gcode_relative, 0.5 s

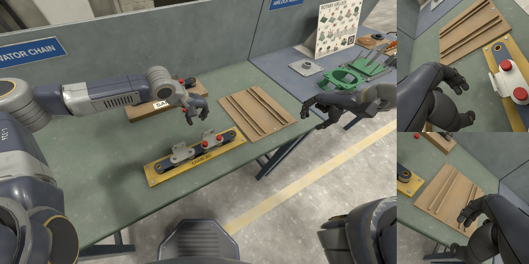R 433 -370 1043, 0 0 -100, 90 43 0, 37, tips 15 21 124, 23 72 125, 6 73 125, -10 40 66, -22 39 59. L 503 7 963, -1 3 -100, -62 78 4, 36, tips 14 -22 124, 24 -73 125, 6 -73 125, -10 -41 66, -22 -39 59. Base. Head 0 54. Camera 106 -1 1436, 58 0 -81, 0 -100 0

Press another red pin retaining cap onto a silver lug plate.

T1 G91 G1 X0.0 Y0.0 Z0.0 A0.0 B0.0 C0.0 S36.1
T2 G91 G1 X104.5 Y42.4 Z-1.6 A-1.3 B-0.2 C-6.8 S35.7
